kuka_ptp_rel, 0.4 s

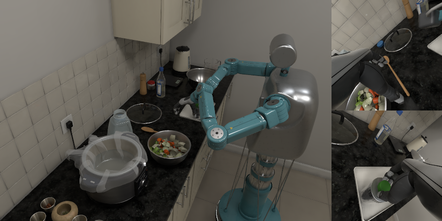R joints 88 11 -92 93 -126 110 -53, 494 -68 1027, 1 0 -100, 66 -75 0, 28, tips 14 24 124, 22 67 125, 4 68 125. L joints 67 42 -55 116 49 -91 59, 501 168 1091, -3 -9 -100, -100 3 2, 95, tips 15 9 124, 21 -101 125, 4 -102 125. Torso joints 378. Base. Camera 137 1398 1947, 31 -78 -55, -92 -39 3

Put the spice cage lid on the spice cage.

R: PTP_REL {A1 9.21, A2 11.28, A3 -2.91, A4 20.18, A5 0.03, A6 -16.05, A7 -10.31}
R: GRIP(12.8)
R: SET_thumb({thumb_x 0.8, thumb_y 1.3, thumb_z -1.8})
R: SET_index({index_x 0.2, index_y 0.2, index_z -0.1})
L: PTP_REL {A1 -9.63, A2 1.38, A3 8.33, A4 -2.23, A5 15.28, A6 17.09, A7 -3.50}
L: GRIP(86.7)
L: SET_thumb({thumb_x 0.2, thumb_y -5.8, thumb_z 1.4})
L: SET_index({index_x 0.0, index_y 3.6, index_z 0.7})
L: SET_middle({middle_x 0.0, middle_y 1.9, middle_z 0.0})
